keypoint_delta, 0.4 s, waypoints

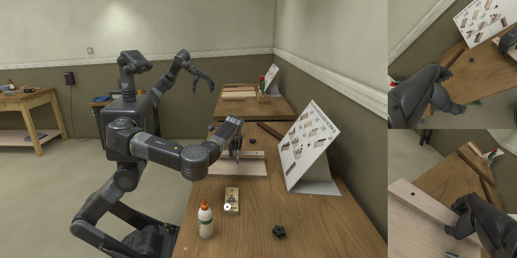R 145 556 1057, -1 100 1, 16 -1 99, 36, tips 14 20 124, 21 71 125, 4 71 125, -12 71 122, -28 68 109. L 30 304 1364, 0 100 0, -100 0 4, 85, tips 15 3 125, 21 -96 126, 4 -97 125, -12 -96 122, -28 -97 106. Base. Camera 1466, -3 37 93, 100 7 0

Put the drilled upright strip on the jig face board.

R501514500502499515497499487t500534488i499481495m500488496r500494498l500500500 L500500500505500500496500500t500500500i500500500m500501500r500500500l500500500 B500500500
